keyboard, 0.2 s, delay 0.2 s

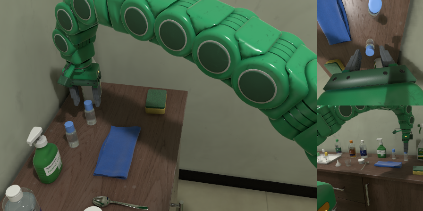R -216 583 713, 1 100 -1, -100 1 9, 54. Camera 1473, 0 65 76, 100 0 0

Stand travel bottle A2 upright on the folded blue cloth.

> f14
